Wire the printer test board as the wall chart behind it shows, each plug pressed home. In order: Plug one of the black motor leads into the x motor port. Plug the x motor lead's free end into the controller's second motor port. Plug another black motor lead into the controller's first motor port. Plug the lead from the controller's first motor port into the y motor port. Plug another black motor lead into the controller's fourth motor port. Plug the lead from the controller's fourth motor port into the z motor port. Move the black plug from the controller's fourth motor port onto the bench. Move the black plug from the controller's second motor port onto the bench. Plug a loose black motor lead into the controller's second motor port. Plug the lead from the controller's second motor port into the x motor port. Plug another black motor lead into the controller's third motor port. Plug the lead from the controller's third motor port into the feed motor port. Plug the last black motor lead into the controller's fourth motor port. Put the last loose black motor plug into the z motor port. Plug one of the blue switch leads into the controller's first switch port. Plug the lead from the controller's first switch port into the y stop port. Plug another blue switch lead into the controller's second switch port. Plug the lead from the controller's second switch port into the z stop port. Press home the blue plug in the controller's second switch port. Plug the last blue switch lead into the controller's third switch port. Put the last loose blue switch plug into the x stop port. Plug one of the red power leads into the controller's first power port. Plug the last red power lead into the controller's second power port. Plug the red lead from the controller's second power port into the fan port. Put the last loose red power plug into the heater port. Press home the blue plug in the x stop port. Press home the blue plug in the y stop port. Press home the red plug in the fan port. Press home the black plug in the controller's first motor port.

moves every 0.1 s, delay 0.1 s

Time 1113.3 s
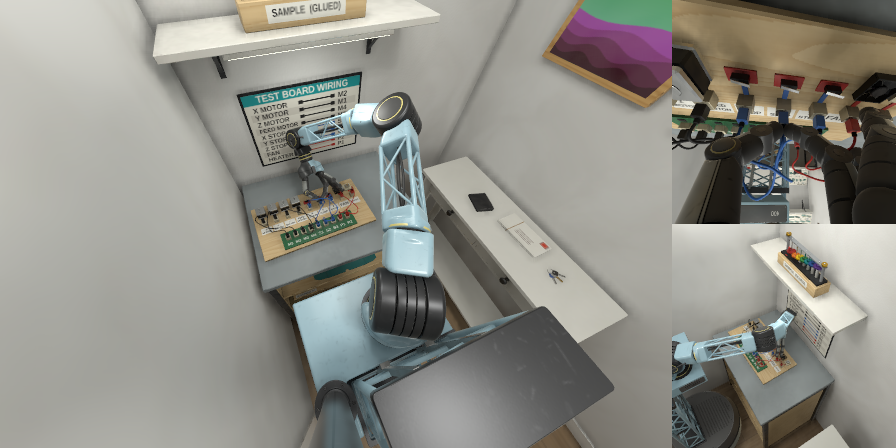C557 R483706424531578446587500549000t500487674i530603673m500509675r470606670e546597406

R500506498t500503500i500502499m500494499
Rt500501500i500504497m500497500r500499501
Ri500506496r500503499
Ri500506496r500504498
Ri500506497
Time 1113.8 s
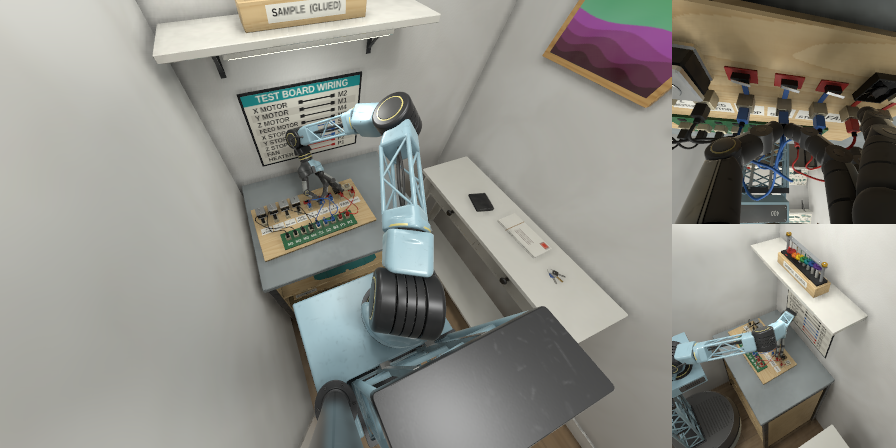C557 R483706424531578446587500550000t500487674i530605671m500509676r470607670e546596406

Rt500502500i500502499m500495499r500499500
Rt500503499i500498501m500494498r500497502
Rt500504499m500493498r500495503
R500507499i500495503m500492497r500493504
R500508499t500505498i500494503m500491497
Ri500493504m500490497r500493504
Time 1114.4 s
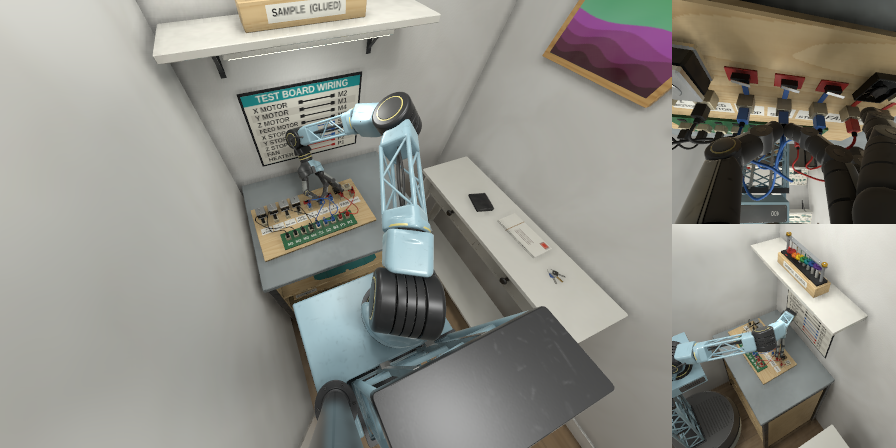C557 R483706424531578446587500550000t500487674i530603672m500509675r470604672e546597406

Ri500494503r500493504
R499507498t500506498i500495502m500489496r500493503
R499506498r500495502
R499505498t500503499i500506497m500494498r500503498
R499504498t500497501i500517491m500503501r500517490
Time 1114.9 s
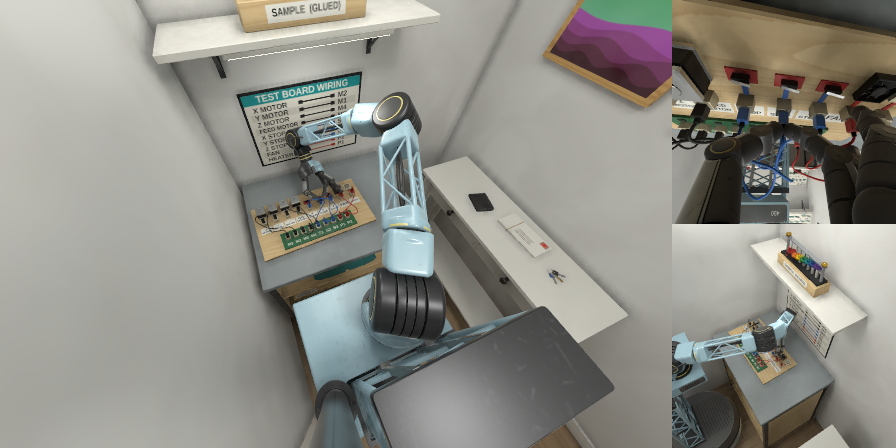C557 R482706424531578446587499550000t500487674i530598675m500509675r470601673e546596406

R499503498t500493502i500522487m500509503r500520487
R500502499t500492502i500518488m500510503r500519486
R500500501t500493501i500511491m500511503
R500497502t500497501i500507494m500508502
R499495503m500502500r500501499
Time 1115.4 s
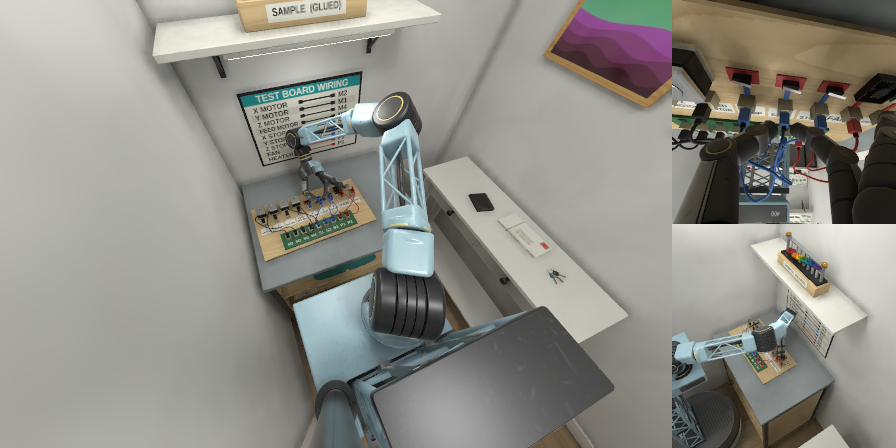C557 R482706424531578446587500550017t500479676i530621660m500520678r470624657e547596406

R499495503m500499500
R499496503
R499498502m500498500
hold
hold
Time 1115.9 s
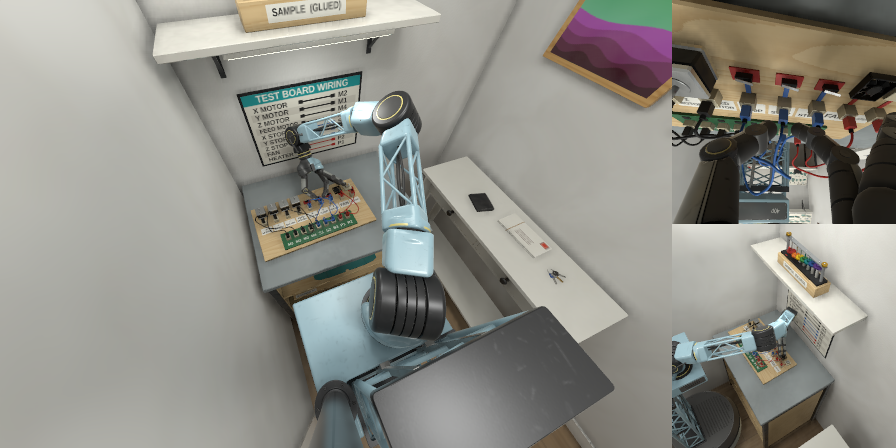C557 R482704425531579446587500549018t500479676i530625657m500520678r470624657e546596406

R500500500
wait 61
R498496505501500501500t500501499m500498499
R496491510502501501500t500502500m500498500
R496488515504501502500m500499500
R499489516504501502500t500501500
R508491516503501502500
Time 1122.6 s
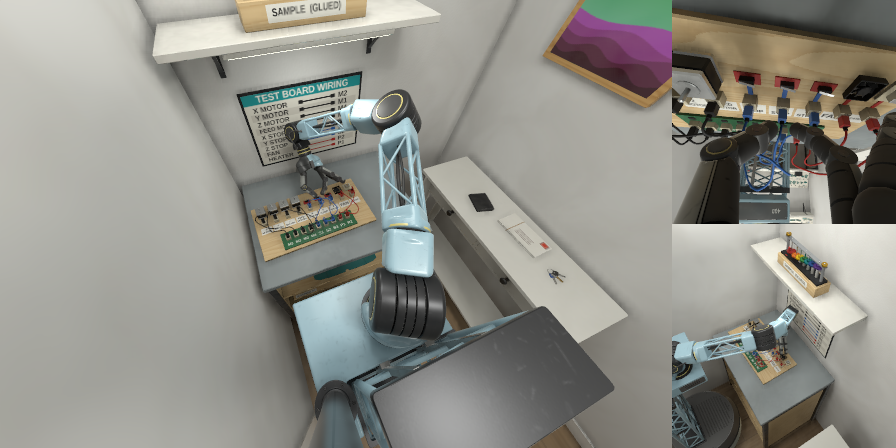C557 R481701430528581449587500549014t500480676i530625657m500518678r470624657e546594405

R516495514502501501500
R524498514502501501500
R528499515
R530499515501501501500
R529500513
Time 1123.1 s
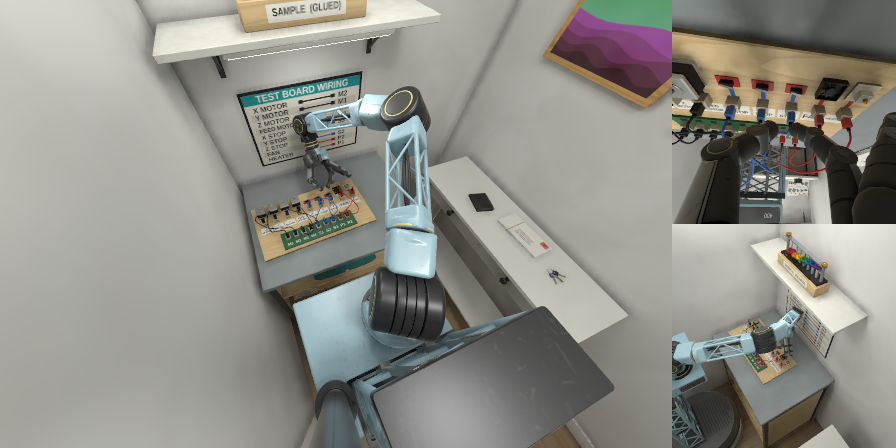C557 R489699437526583451588500547014t500480676i530625657m500518678r470624657e552592404

R526500509501501500500
R523501505501500500500
R520504500
R518508495
R513508494
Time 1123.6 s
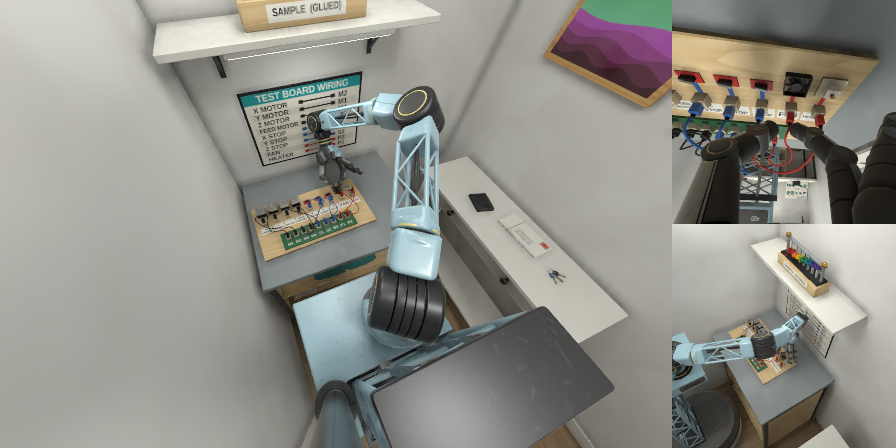C557 R502699441525584452588501547014t500480676i530625657m500518678r470624657e561591403

R509506495
R505502497
hold
hold
hold
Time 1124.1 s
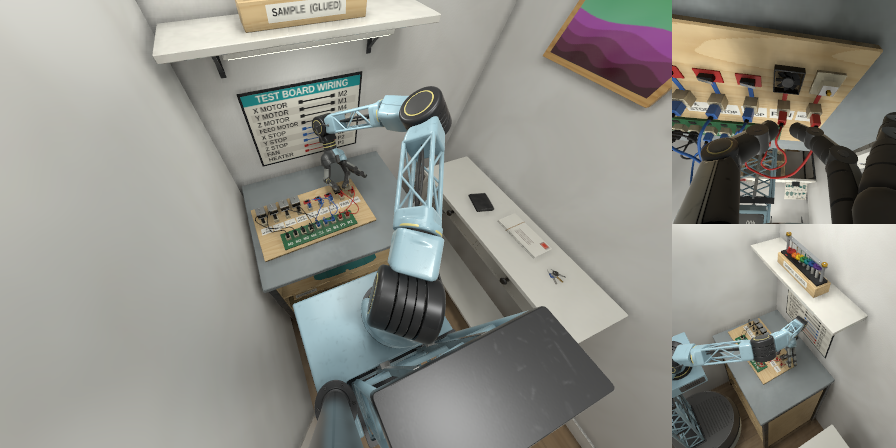C557 R507702439525584452588500547014t500480676i530625657m500518678r470624657e565591402

R501502496m500499500
R503503492t500501500
R505503491
R504502492t500502500m500498500
R503503493t500503499i500499500m500496499
R502503495t500507498i500497503m500489496r500495504
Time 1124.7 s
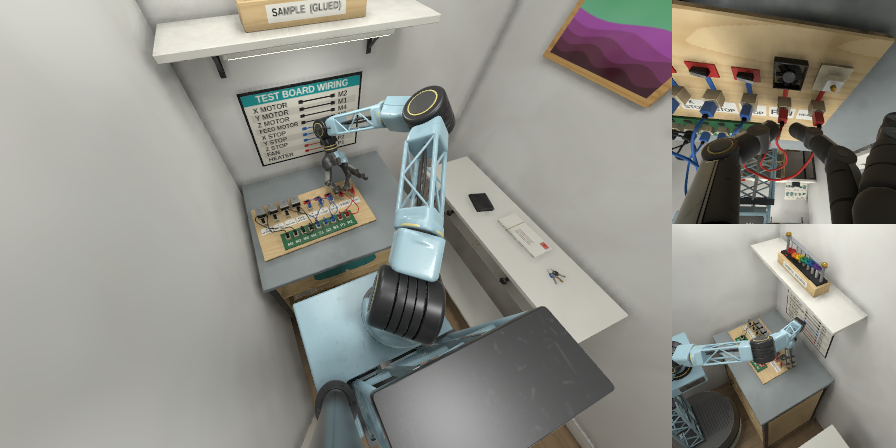C557 R508703435525584452588500547011t500482676i530625657m500516678r470624657e567590401

R501503498t500501500i500501499m500499500r500501500
R499503499t500506498i500498502m500492497r500498502
Rt500510496i500494505m500486494r500493506
R500502500i500491507r500492506
R500503500t500507497i500491507m500489495r500492506
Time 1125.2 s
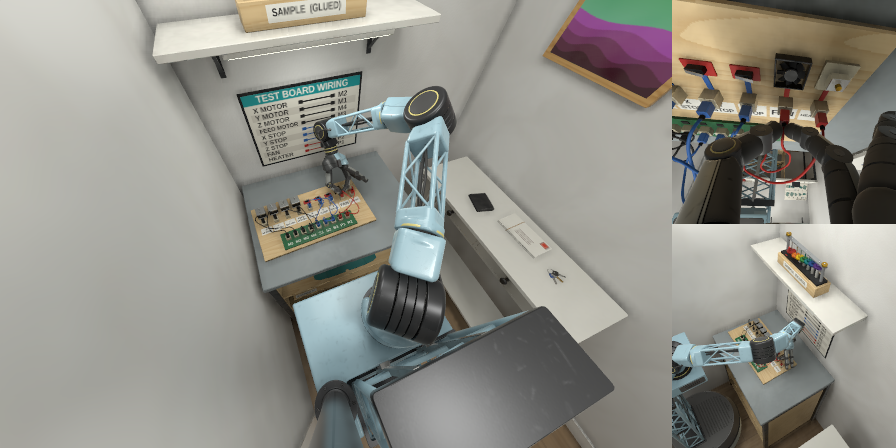C557 R508704434525584452588500547000t500486674i530618663m500510676r470619662e567590401

R500504500t500506498i500494504m500491497r500492506
R500504500t500505498i500498501m500492497r500492505
R501504499r500492505
R501504499t500504499i500502498m500493498r500492505
Rr500492505
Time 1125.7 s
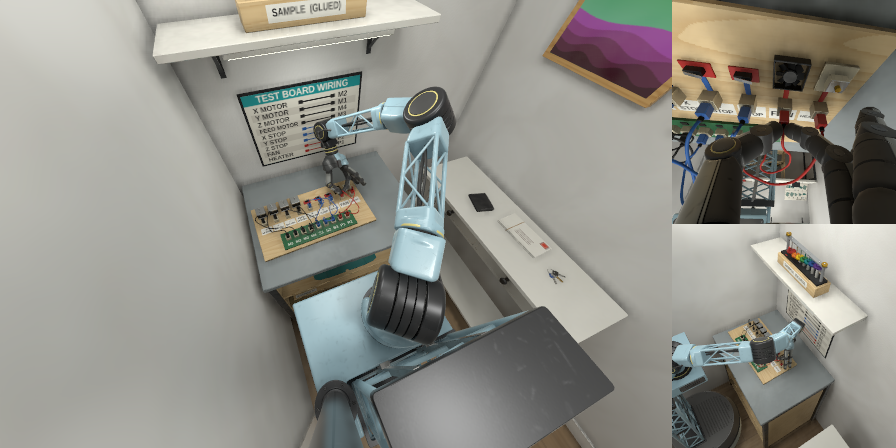C557 R508705434525584452588500547000t500486674i530604673m500510676r470606670e567591401

Ri500504497r500492504
Rr500496502
R500504499t500503499m500495498r500497501
Rr500497501
R500505499m500496499
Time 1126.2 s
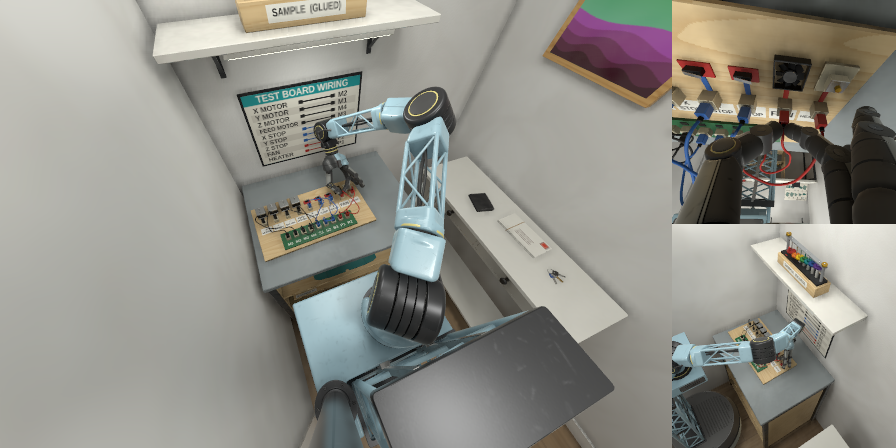C557 R508705435525584452588500547000t500486674i530602674m500510676r470598675e567591401

R500506499t500504499m500494498
R499507500t500505499m500492498
R500507500t500505498m500491497
R500508499r500499500
hold
R500508499t500506498
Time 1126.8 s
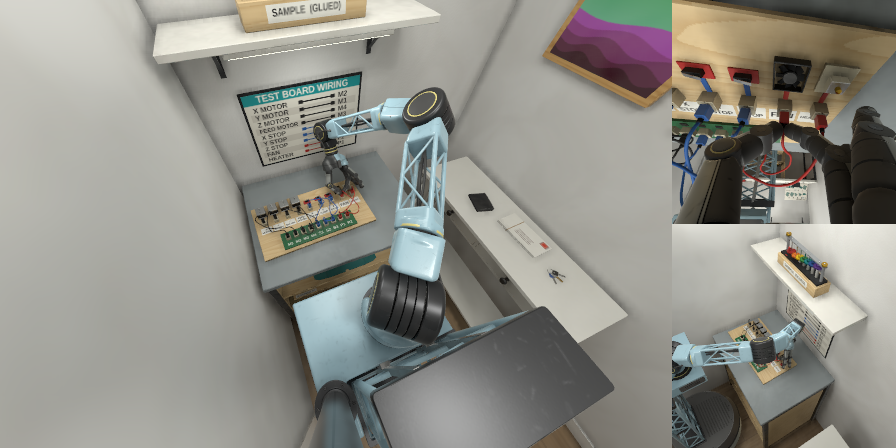C557 R508705435525584452588500547000t500487674i530602674m500510675r470594676e567591402

Rt500508497m500487495
Rt500509497m500485494
Rt500510497
Rm500484494
hold
R500507499m500485494
R500506500t500508497i500506497r500501500
R501505500t500505498i500509494m500490497r500508496
Rt500499500i500514490m500499500r500517491
R501504500t500493501i500518486m500508502r500522487
R501503500t500495502i500514488m500507503r500517489
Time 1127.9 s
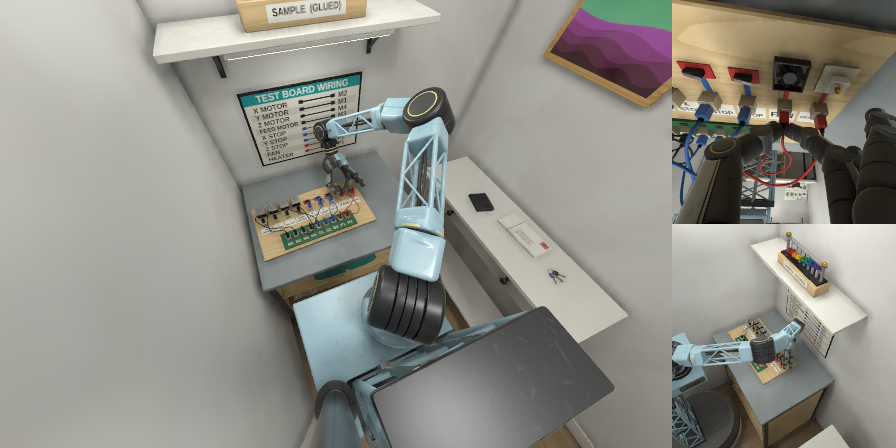C557 R508705435525584452588500547001t500486674i530613667m500510676r470606670e567591402

R500500499t500492502m500511503r500514489
R499496500t500493501m500506501
R498494502t500495501i500502499m500503500
R498493506t500499500
R497491509t500501500m500499500
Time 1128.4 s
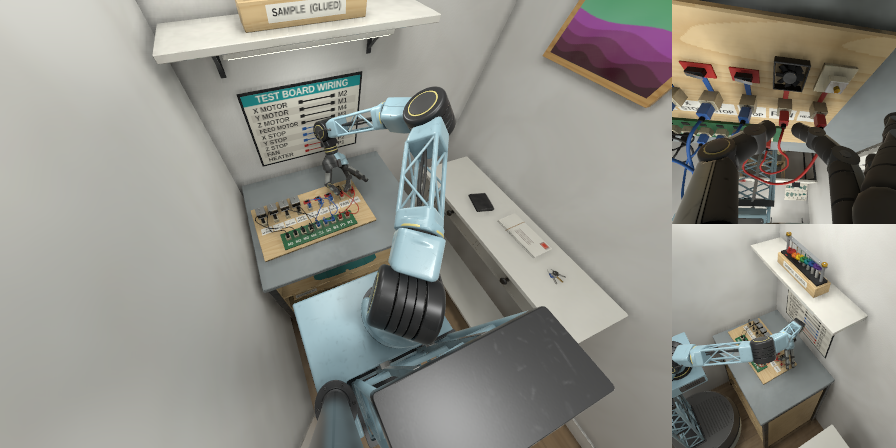C557 R508704436525584452588500547020t500477676i530626656m500520678r470624657e567591401

R496489511
R495489513
R495491514
R496493512
R496496508
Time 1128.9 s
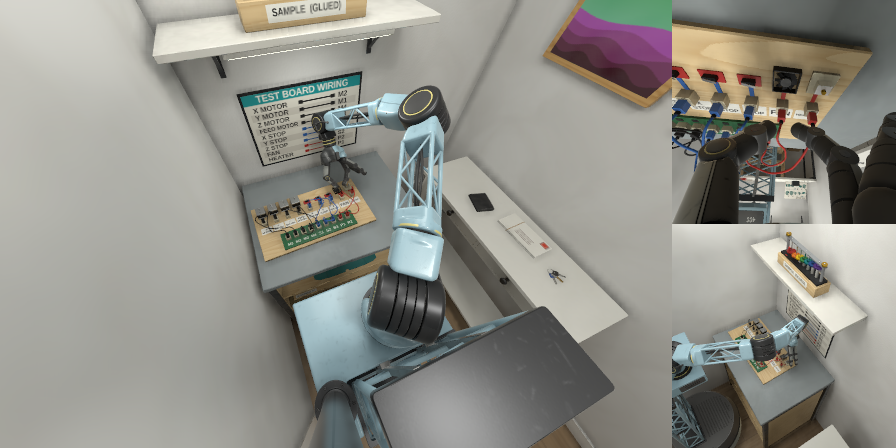C557 R506699442525584452588500547019t500478676i530625657m500520678r470624657e563591402

R498498504
hold
hold
hold
R499493498503499501500t500502500m500498500
R498485497506498503500t500503499m500495499
